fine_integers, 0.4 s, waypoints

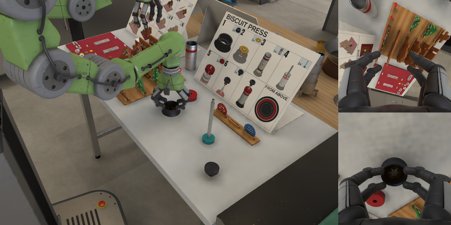R 468 31 23, 0 0 -100, -85 53 0, 36, tips 18 -27 130, 18 25 130, -18 25 130, -18 -27 130. L 501 336 224, 0 0 -100, -84 -54 0, 62, tips 18 39 147, 18 -39 147, -18 -39 147, -18 39 147. Base. Camera 116 -767 735, 30 70 -65, 92 -40 0
46794,3130,2325,15183,-27494,76,3605,1849,-2739,12983,1842,2466,12974,-1842,2491,12997,-1842,-2660,13004,50070,33605,22416,27543,-15069,46,6195,1842,3903,14653,1842,-3892,14683,-1842,-3892,14683,-1842,3888,14683,0,0,0

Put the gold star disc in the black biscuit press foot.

46792,3130,2321,15183,-27492,79,5206,1849,-3439,13283,1842,3421,13388,-1842,3391,13298,-1842,-3360,13303,50062,33599,22420,27545,-15069,38,6252,1842,3936,14680,1842,-3927,14685,-1842,-3928,14685,-1842,3923,14686,6,11,0
